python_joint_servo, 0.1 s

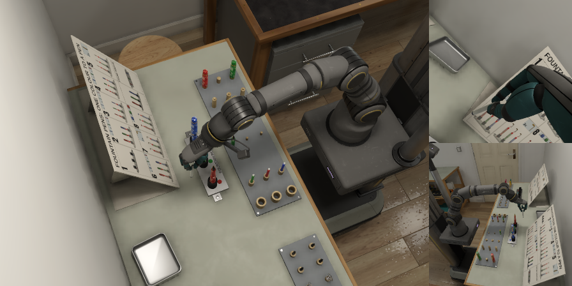R joints 7 23 16 67 -12 50 9, 620 41 1036, 7 0 -100, 100 1 7, 0, tips 13 30 105, 14 46 106, 5 38 54. Torso joints 431. Base. Camera 776 476 2148, -19 -39 -90, -92 38 3
arm.servo_j([0.129, 0.404, 0.274, 1.173, -0.207, 0.866, 0.151])
arm.gripper.move(0.000)
arm.move_thumb(0.013, 0.030, 0.105)
arm.move_index(0.014, 0.046, 0.106)
arm.move_middle(0.005, 0.038, 0.054)
torso.move(0.431)
base.move(0.000, 0.000, 0.000)

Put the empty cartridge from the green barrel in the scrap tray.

arm.servo_j([0.008, 0.427, 0.242, 1.170, -0.311, 0.781, 0.295])
arm.move_thumb(0.014, 0.038, 0.103)
arm.move_index(0.015, 0.037, 0.103)
